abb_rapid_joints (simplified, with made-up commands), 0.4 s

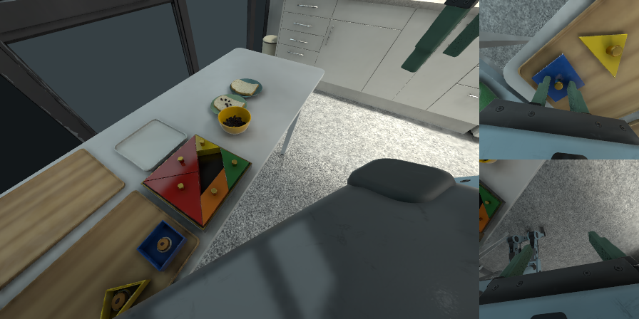R joints 57 118 6 114 127 -105 24, 323 -447 332, 0 0 -100, 0 -100 0, 110. L joints 115 71 -86 59 -90 85 -34, 512 651 32, 1 0 -100, -37 -93 0, 34. Torso joints 302. Base. Camera 211 -33 442, 52 -26 -81, -45 -89 0
T_ROB_R: MoveAbsJ [56.8,118.2,5.5,113.6,127.2,-104.8,24.1], v10, fine, tool0;
T_ROB_R: g_MoveTo 110.0;
T_ROB_L: MoveAbsJ [115.0,70.8,-85.7,58.5,-90.2,84.7,-33.8], v10, fine, tool0;
T_ROB_L: g_MoveTo 34.4;
Set_torso [301.6];
Set_base [0.0,0.0,0.0];

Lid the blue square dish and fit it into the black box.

T_ROB_L: MoveAbsJ [114.6,70.8,-85.7,58.4,-90.1,84.2,-33.9], v10, fine, tool0;
T_ROB_L: g_MoveTo 0.4;
